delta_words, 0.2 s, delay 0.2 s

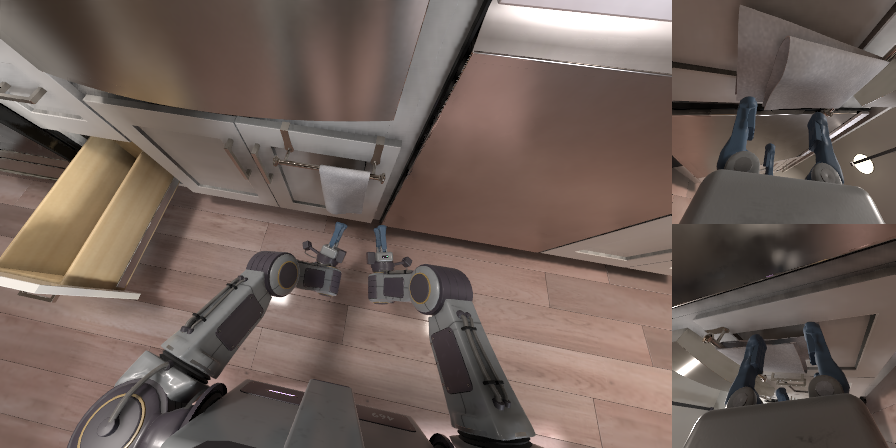R 133 642 226, -5 -21 98, -4 98 21, 43. L 15 634 235, 39 -37 85, -18 -93 -32, 58. Base. Camera 947, 0 93 36, 100 0 0

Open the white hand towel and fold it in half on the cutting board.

R left 3 down 5 tipaway 3 tipright 1 L right 7 down 3 near 1 tipaway 5 tipright 1
